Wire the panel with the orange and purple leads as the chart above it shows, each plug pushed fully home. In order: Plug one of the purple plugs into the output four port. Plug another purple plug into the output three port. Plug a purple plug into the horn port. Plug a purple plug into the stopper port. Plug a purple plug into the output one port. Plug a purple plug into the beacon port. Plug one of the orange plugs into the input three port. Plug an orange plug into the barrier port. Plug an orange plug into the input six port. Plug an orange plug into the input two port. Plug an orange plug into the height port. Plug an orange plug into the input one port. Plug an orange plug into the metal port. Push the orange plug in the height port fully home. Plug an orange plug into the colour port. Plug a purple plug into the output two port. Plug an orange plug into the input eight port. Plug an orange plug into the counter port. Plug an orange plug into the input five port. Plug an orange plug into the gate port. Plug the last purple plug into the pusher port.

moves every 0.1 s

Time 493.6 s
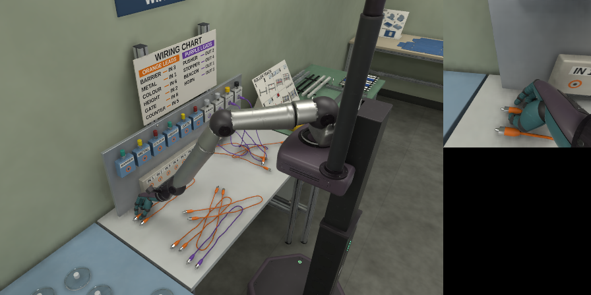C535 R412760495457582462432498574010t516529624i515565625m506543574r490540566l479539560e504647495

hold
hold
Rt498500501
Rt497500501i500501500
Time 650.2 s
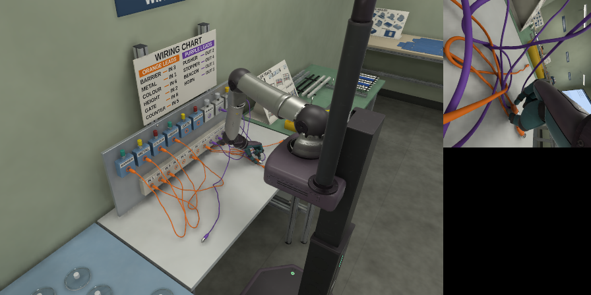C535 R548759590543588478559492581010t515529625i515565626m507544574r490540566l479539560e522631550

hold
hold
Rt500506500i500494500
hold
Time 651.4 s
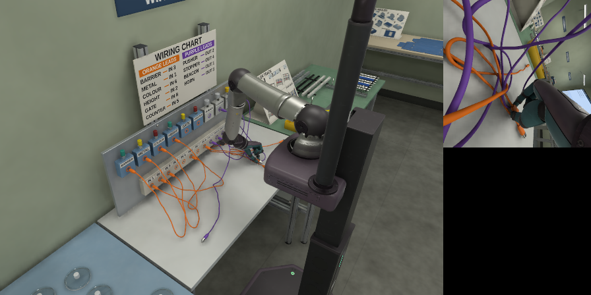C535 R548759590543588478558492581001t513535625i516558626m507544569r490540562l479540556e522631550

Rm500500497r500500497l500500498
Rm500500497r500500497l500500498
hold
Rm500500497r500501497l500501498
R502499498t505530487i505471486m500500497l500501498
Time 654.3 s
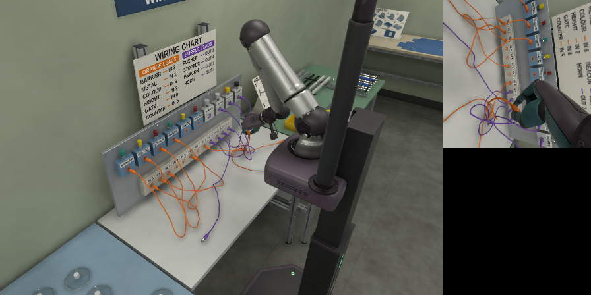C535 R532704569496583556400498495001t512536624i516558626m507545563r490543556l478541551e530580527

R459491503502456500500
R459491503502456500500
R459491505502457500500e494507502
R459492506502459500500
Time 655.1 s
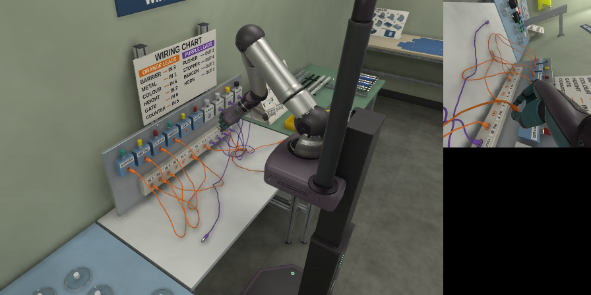C535 R503701573454581537437500422001t512536624i516558626m507545563r490543556l478541551e527585529

R469503519501493501500
R470503520
R470503521
R472503522
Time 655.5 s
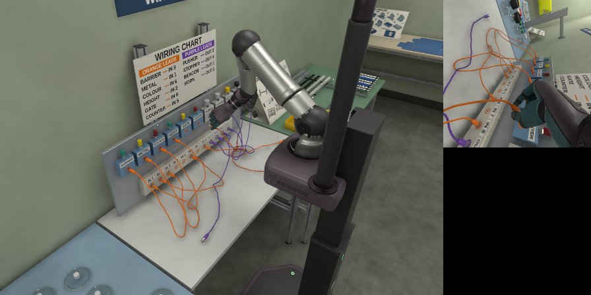C535 R492702580452581535441500420001t512536624i516558626m507545563r490543556l478541551e524589531

R475503520
R481503516
R487502511
R491500507
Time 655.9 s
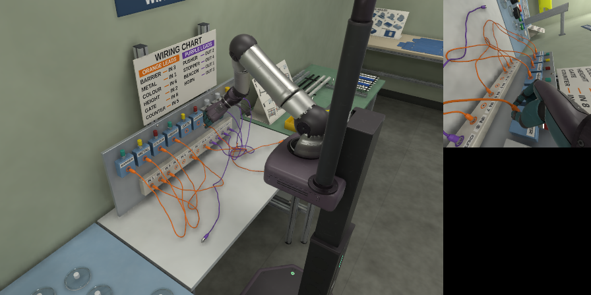C535 R485703585452581535441500420001t512536624i516558626m507545563r490543556l478541551e522594533

R494499504
R497499502
R498499501
R499499501t508532486
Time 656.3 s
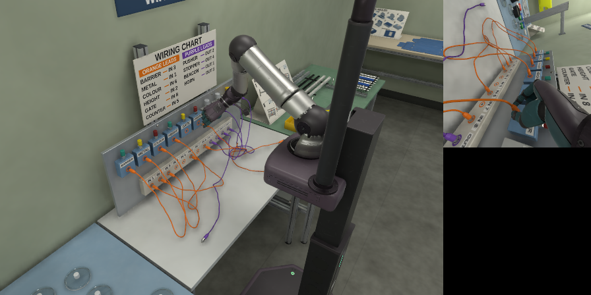C535 R484703586452580535440500420001t512536624i516558626m507545563r490543556l478541551e521594533

hold
hold
hold
R501501501
R500502502
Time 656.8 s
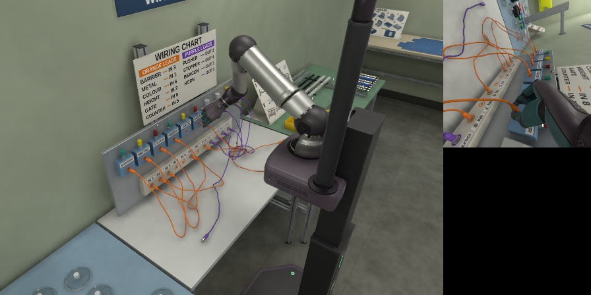C535 R483703586452580536440500420001t512536624i516558626m507545563r490543556l478541551e521595533

hold
hold
hold
hold
R500499499499503499500
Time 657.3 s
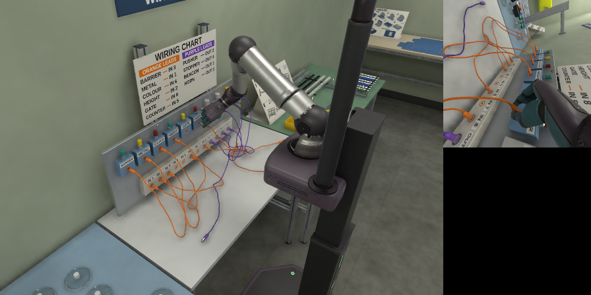C535 R483704587452580535440500420001t512536624i516558626m507545563r490543556l478541551e521595534

R499499498498506498500
R498499498498508498500
R498498498499508498500
R497499500
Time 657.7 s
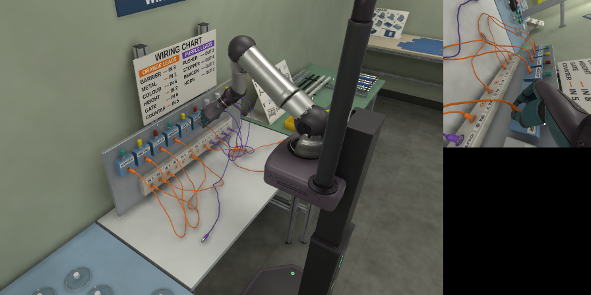C535 R483704587457582537434500425001t512536624i516558626m507545563r490543556l478541551e521594532

R496499502500503499500
R495500504
R495499505
R495498505
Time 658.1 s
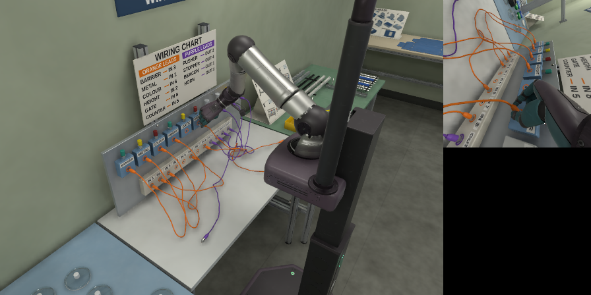C535 R481704587459583538432500426001t512536624i516558626m507545563r490543556l478541551e520594531

R495497506
R495498507
R495499507
R494499506
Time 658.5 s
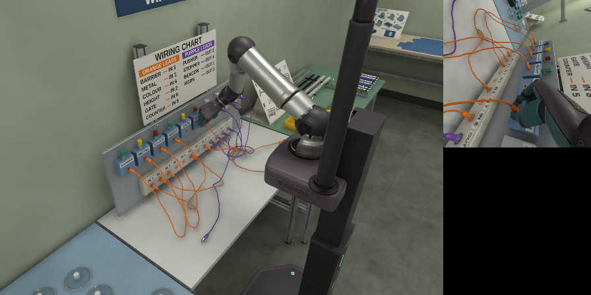C535 R480704588459583538433501426001t513536625i517558626m507545563r490543556l478541551e520595532

R493499505
R493498504
R494498504
R495498505
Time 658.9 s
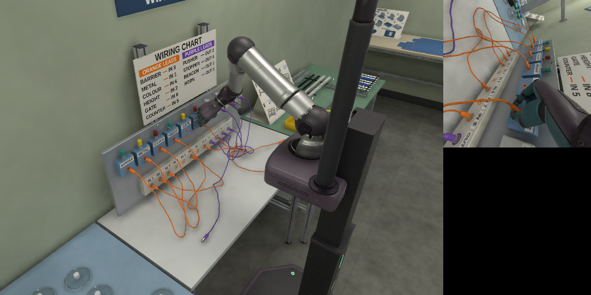C535 R479704589459583538433501426001t514536625i517558626m507545563r490543556l478541551e519595532

R495500506
hold
R495500504
R498501503
R500501501
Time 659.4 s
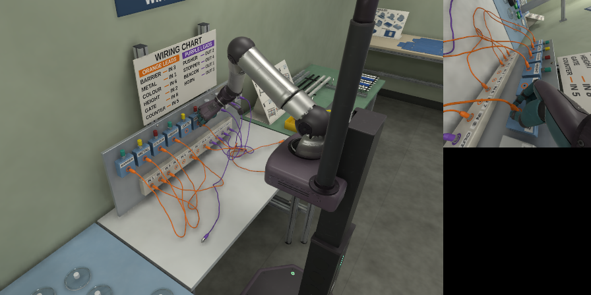C535 R479704589459583538433501426001t514536625i517558626m507545563r490543556l478541551e519595532

hold
hold
hold
hold
Rt503519493i503481492
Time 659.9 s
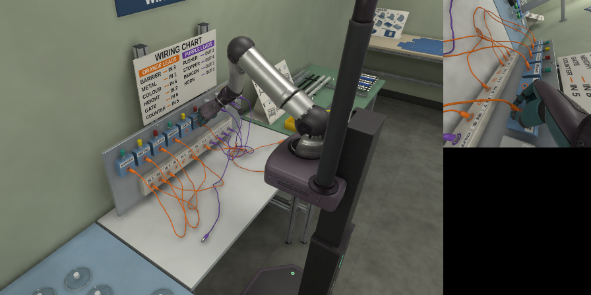C535 R479704589459583538433501426001t513536625i517558626m507545563r490543556l478541551e520595532

Rt500502500i500498500
Rt500498500i499502500
Rt499496500i498504500
Rt500493499i499506499m500500502r500499502l500500502
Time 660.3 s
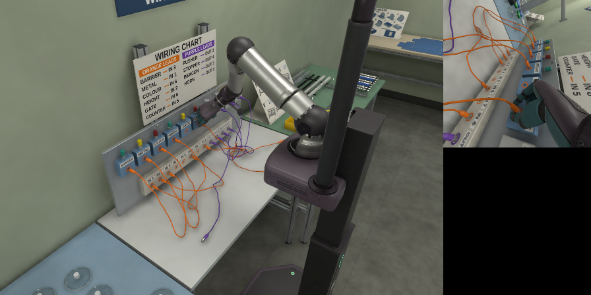C535 R478704589459583538432501426006t513532625i516562626m507545563r490543556l478541551e519595532

Rt501494499i499506498m500499505r500500504
Rt501497500i499503499m500497506r500499503l501498505
Rt501500500i499500500m499498508r500498506l500499503
R501499499m499500506r500499505l501497504
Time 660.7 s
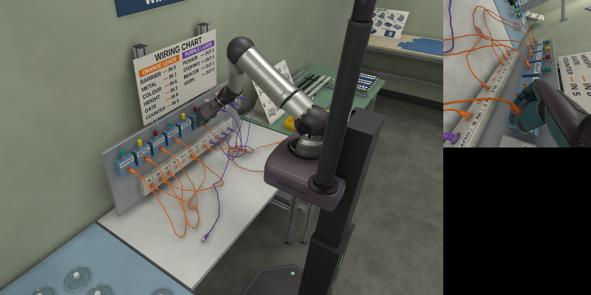C535 R479704589459583538432500426011t514528624i515566625m506542570r490540562l478540556e519595532

R502499499r500499505l501499503
R505495496r500500502
R511489491m500501502r500500502
R520482485i500499500l500500501
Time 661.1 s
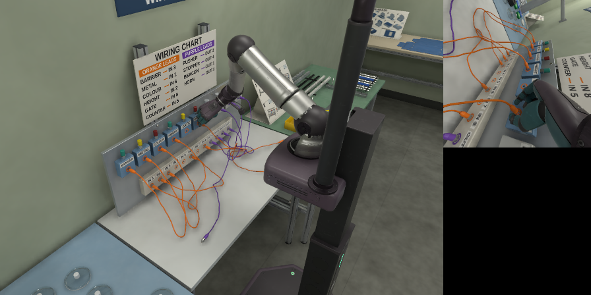C535 R480702588459582539432500426011t515529624i515565626m506544573r490540565l479539558e520594531

R531478478m500500501l500500501
R543478470
R553483462e517471484
R557492460501505502500e517475487
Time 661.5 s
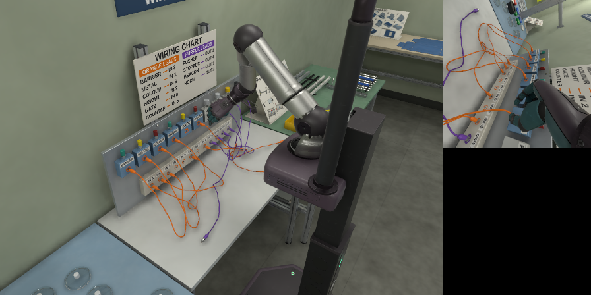C535 R495695577458582539432501427010t515529624i515564626m506543574r490540566l479539559e525584526

R554504464503516505500e515482492
R548514472506527507500e511491499
R540521480509535508500e502502506
R535524487511538507500e492513510
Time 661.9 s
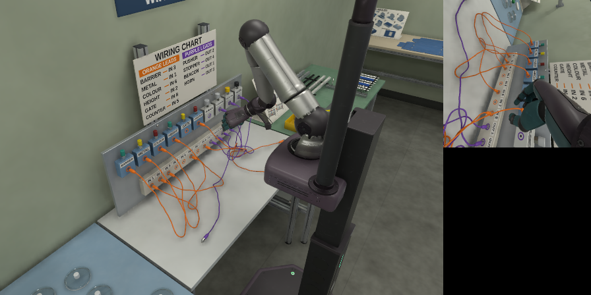C535 R511700569466575557413498451010t515529624i515564626m506543574r490540566l479539559e529580525

R532525491512540505500e482523511
R532524495511541503500e475531509
R531524496511542502500e470536506
R531523496509542501500
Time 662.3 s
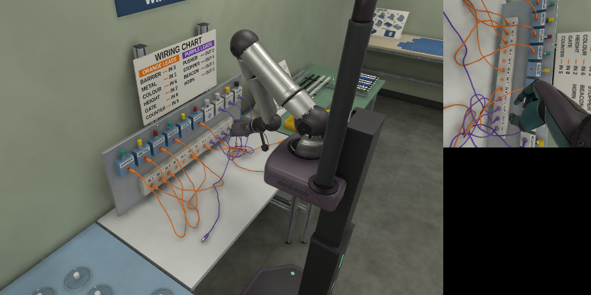C535 R522708568496566575400497497010t515529624i515564626m506543574r490540566l479539559e522588528

R531523497508543500500
R530523498506543500500
R529524500504543501500
R527524501501542502500
